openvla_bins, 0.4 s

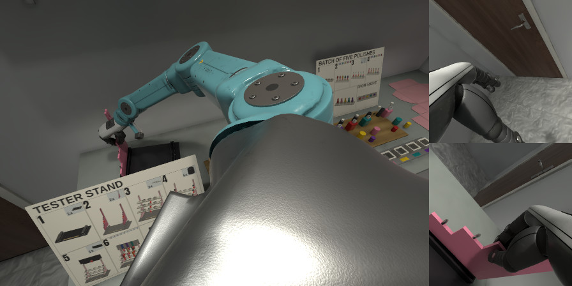R -372 -3 767, -11 45 89, -97 15 -20, 0, tips 16 38 124, 20 53 126, 4 53 125. L -471 254 44, 0 65 76, 95 25 -21, 96, tips 15 12 123, 21 -106 124, 4 -106 125. Base. Head -71 50. Camera 719, 0 -65 -76

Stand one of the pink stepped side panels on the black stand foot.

129 131 130 127 127 127 0 128 128 128 128 128 128 128 128 128 128 128 128 128 128 128 255 128 128 128 128 128 128 128 128 128 128 128 128 128 128
